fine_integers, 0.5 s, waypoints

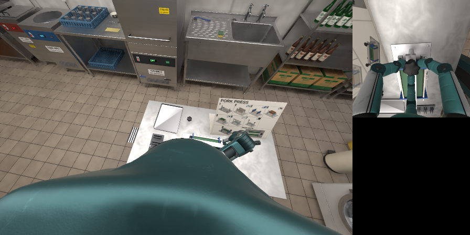R 349 -287 144, 0 0 -100, -84 55 0, 33, tips 0 -24 153, 22 13 152, -22 13 153. Base. Camera 95 10 865, 47 8 -88, 17 -99 0
34886,-28702,14408,14957,-27611,-40,3270,0,-2356,15310,2176,1256,15228,-2188,1263,15270,0,0,0

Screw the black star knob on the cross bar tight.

34864,-28549,14451,14956,-27613,-64,4564,0,-3370,15232,2915,1637,15227,-2884,1619,15261,5,0,5
